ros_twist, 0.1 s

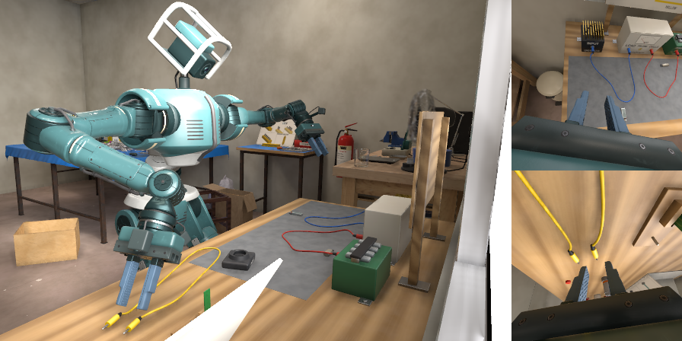R 434 -578 48, 15 -55 -82, 97 26 0, 30. L 414 326 216, 62 -17 -77, -27 -96 0, 30. Base. Camera 903 -958 375, -51 84 -17, 85 52 2

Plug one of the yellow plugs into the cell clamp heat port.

right_twist: {linear: {x: 0.005, y: 0.006, z: -0.069}, angular: {x: -0.09, y: -0.03, z: 0.07}}
right_gripper: {position: 0.030}
left_twist: {linear: {x: 0.000, y: 0.000, z: 0.000}, angular: {x: 0.00, y: 0.00, z: 0.00}}
left_gripper: {position: 0.030}
cmd_vel: {linear: {x: 0.000, y: 0.000}, angular: {z: 0.00}}
